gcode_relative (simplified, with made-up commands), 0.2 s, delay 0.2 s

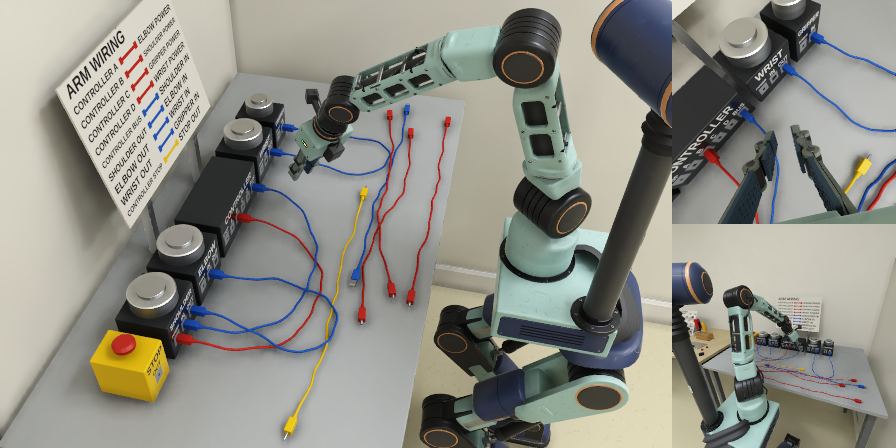R 544 -82 101, 40 -29 -87, -59 -81 0, 25. Base. Camera 188 1059 1055, 17 -71 -68, -97 -24 0

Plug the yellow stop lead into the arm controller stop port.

G91 G1 X-24.1 Y-7.7 Z-3.6 A0.1 B0.2 C-8.1 S24.9
